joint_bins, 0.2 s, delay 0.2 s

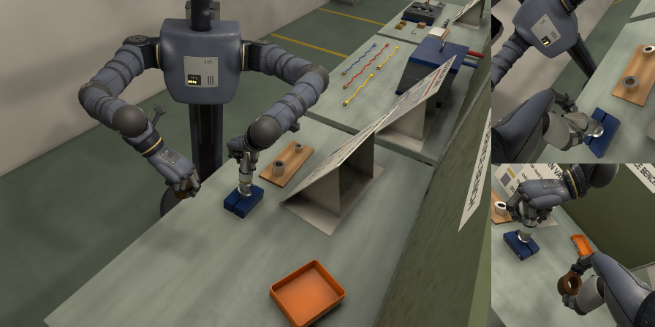R joints 89 15 -66 54 95 -76 -32, 666 -24 204, 0 0 -100, 34 94 0, 34, tips 15 21 124, 24 70 125, 6 69 125, -10 43 56, -22 42 51. L joints 103 26 -102 63 136 -105 -113, 533 150 171, 0 0 -100, 90 44 1, 40, tips 15 -19 125, 24 -74 125, 6 -74 125, -10 -41 57, -22 -41 52. Torso joints 655. Base. Camera 1279 80 838, -75 7 -66, 5 100 5

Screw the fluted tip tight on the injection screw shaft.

128 128 128 128 128 128 128 51 128 128 128 128 128 128 128 128 128 128 128 128 128 128 128 141 155 116 168 122 189 202 131 128 128 128 128 128 128 128 128 128 128 128 128 128 128 130 128 128 128 128
